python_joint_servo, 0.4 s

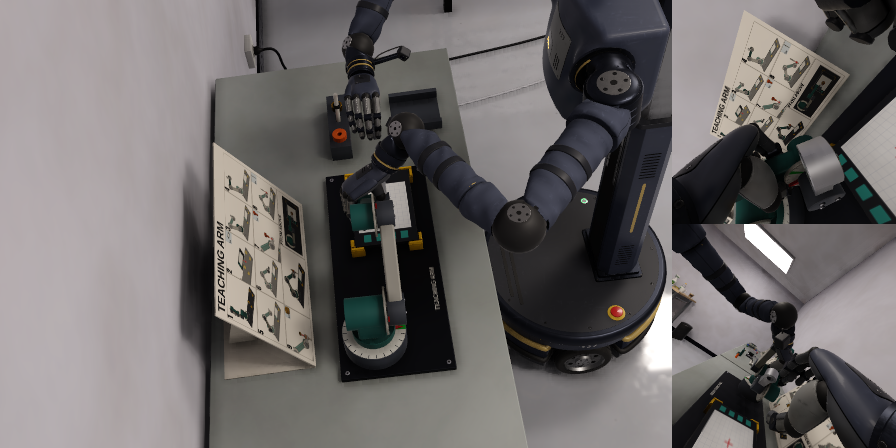R joints 98 24 -123 87 -136 -40 -133, 522 93 201, 0 76 -65, 0 65 76, 52, tips 15 13 124, 21 80 126, 4 80 125, -12 81 122, -28 82 109. L joints 85 51 -88 111 42 -89 53, 567 283 152, 1 42 -91, -100 -1 -1, 3, tips 10 -27 122, 21 -48 125, 5 -42 121, -12 -47 122, -27 -57 109. Torso joints 679. Base. Camera 521 1336 1625, 6 -58 -81, -99 6 -12
right.servo_j([1.717, 0.424, -2.151, 1.517, -2.369, -0.701, -2.321])
right.gripper.move(0.052)
right.move_thumb(0.015, 0.013, 0.124)
right.move_index(0.021, 0.080, 0.126)
right.move_middle(0.004, 0.080, 0.125)
right.move_ring(-0.012, 0.081, 0.122)
right.move_little(-0.028, 0.082, 0.109)
left.servo_j([1.479, 0.896, -1.537, 1.946, 0.733, -1.556, 0.929])
left.gripper.move(0.003)
left.move_thumb(0.010, -0.027, 0.122)
left.move_index(0.021, -0.048, 0.125)
left.move_middle(0.005, -0.042, 0.121)
left.move_ring(-0.012, -0.047, 0.122)
left.move_little(-0.027, -0.057, 0.109)
torso.move(0.679)
base.move(0.000, 0.000, 0.000)

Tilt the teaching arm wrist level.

right.servo_j([1.716, 0.425, -2.154, 1.510, -2.371, -0.710, -2.316])
right.move_thumb(0.016, 0.013, 0.124)
right.move_index(0.022, 0.081, 0.125)
right.move_ring(-0.012, 0.080, 0.122)
right.move_little(-0.027, 0.083, 0.109)
left.servo_j([1.480, 0.860, -1.541, 1.909, 0.746, -1.563, 0.921])
left.gripper.move(0.000)
left.move_thumb(0.018, -0.054, 0.113)
left.move_index(0.018, -0.029, 0.115)
